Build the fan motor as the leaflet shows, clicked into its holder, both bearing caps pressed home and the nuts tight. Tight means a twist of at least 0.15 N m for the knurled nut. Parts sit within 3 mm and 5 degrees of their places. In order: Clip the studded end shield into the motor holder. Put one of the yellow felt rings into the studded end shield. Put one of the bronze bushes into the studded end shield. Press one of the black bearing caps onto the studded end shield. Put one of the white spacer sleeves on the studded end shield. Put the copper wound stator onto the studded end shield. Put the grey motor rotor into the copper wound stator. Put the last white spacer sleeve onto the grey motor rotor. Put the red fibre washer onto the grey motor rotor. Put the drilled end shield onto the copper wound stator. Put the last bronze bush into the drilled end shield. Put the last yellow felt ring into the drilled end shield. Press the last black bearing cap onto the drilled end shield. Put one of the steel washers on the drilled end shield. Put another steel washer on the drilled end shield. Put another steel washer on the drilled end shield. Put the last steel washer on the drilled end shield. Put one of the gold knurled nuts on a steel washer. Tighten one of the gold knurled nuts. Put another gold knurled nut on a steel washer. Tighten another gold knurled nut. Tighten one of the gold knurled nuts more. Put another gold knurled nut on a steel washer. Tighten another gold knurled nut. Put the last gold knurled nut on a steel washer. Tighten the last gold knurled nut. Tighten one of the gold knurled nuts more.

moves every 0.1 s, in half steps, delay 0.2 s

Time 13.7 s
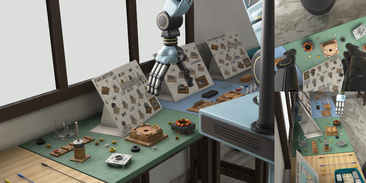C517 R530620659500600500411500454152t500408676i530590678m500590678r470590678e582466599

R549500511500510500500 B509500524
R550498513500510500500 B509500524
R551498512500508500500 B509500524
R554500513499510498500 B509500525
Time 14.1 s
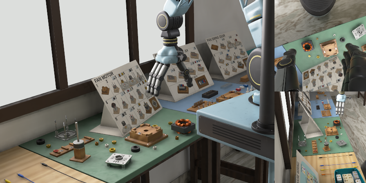C517 R530620659500600500411500454152t500408676i530590678m500590678r470590678e579465599

R552500514501510497500 B509500525
R554500513502510499500 B509500525
R554500513500510500500 B510500525
R556500512500510500500 B510500526
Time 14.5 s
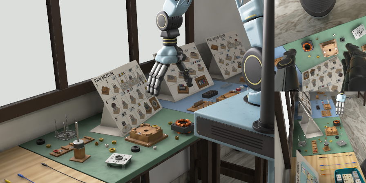C517 R530620659500600500411500454152t500408676i530590678m500590678r470590678e577463598

R554500513500510500500 B509500526
R554500513499510498500 B509500525
R555498515499510498500 B509500525
R554500517500510500500 B509500525
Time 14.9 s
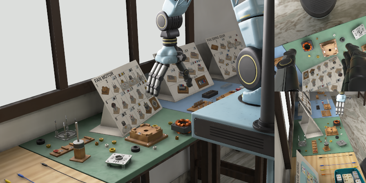C517 R530620658500600500411500454152t500408676i530590678m500590678r470590678e574462598

R554500513500510500500 B509500524
R554500513500510500500 B509500523
R552500514500510500500 B509500523
R550500514500508500500 B509500523
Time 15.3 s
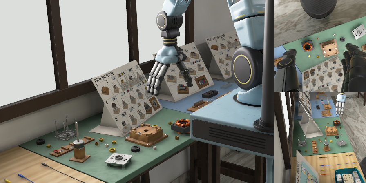C517 R530620659500600500411500454152t500408676i530590678m500590678r470590678e571461598

R550500513501508497500 B509500523
R550500513501510497500 B508500522
R547500512500510500500 B508500521
R547498512500508500500 B507500520
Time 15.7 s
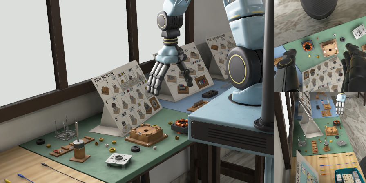C517 R530620659500600500411500454152t500408676i530590678m500590678r470590678e569461597

R545500512500508500500 B507500519
R543500511500508500500 B507500518
R541500512499508498500 B507500517
R538500511499508498500 B506500516
